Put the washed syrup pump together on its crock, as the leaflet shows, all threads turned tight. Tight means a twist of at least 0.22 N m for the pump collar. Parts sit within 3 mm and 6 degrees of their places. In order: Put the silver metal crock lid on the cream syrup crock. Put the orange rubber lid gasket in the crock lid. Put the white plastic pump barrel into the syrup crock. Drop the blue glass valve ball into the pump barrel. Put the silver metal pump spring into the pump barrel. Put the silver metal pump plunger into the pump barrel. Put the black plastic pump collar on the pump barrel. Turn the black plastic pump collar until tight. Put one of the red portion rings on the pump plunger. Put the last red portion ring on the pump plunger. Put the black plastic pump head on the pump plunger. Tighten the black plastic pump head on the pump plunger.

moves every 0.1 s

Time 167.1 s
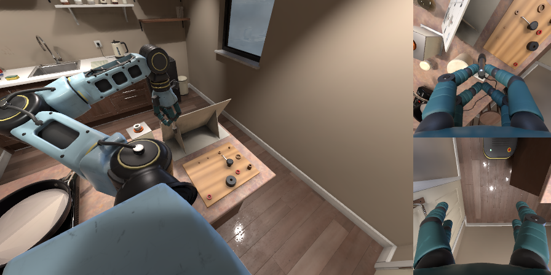C545 R623575232499600500447499585112t519434631i519566631m481566631r481434631e582506169 L463585360501600501591500458006t518511631i519488632m481494630r481506630e409544307 E558545

L454494502500498501500
L455495505500498501500
L456496508500497501500e495503485
L457497513500497500500
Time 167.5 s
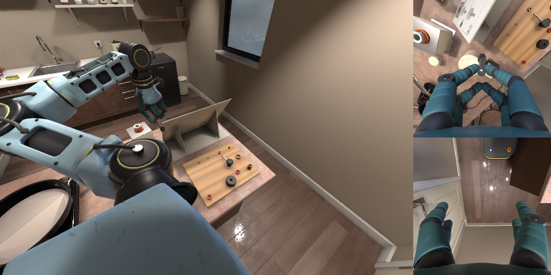C545 R623575233499600500447499585112t519434631i519566631m481566631r481434631e582506169 L449584363500600501592500461006t518511631i519488632m481494630r481506630e407545300 E558545

L459498517500497500500
L460500521500496501500
L461501524501496501500
L461502526501496501500
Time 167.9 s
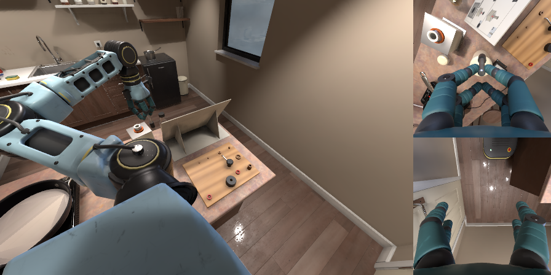C545 R623576232499600500447499585112t519434631i519566631m481566631r481434631e582506169 L436584370501600501594500465006t518511631i519488632m481494630r481506630e407545299 E558545

L461504527501497501500
L462506526501497501500
L463508526
L463509526501498501500
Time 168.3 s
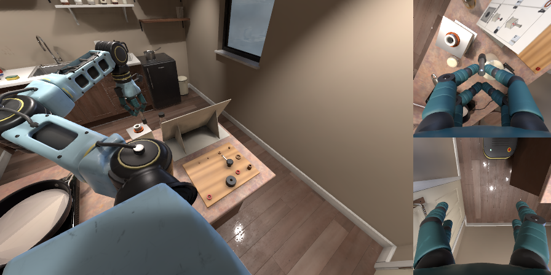C545 R623576232499600500447499585112t519434631i519566631m481566631r481434631e582506169 L424586379501600501595500468006t518511631i519488632m481494630r481506630e408544303 E558545

L463510525501498501500
L463511525501497501500
L463512525
L464514526501498501500
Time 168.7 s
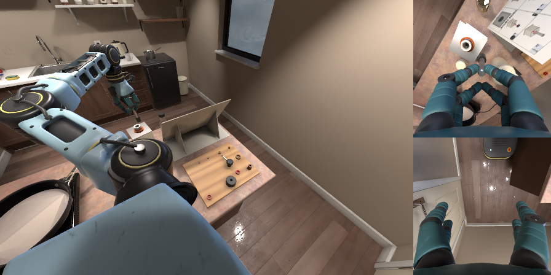C545 R623576232499600500447499585112t519434631i519566631m481566631r481434631e583506169 L412590388501600501595500470006t518511631i519488632m481494630r481506630e411545310 E558545

L467517523501498501500
L472519520501498501500
L479521515
L485522511
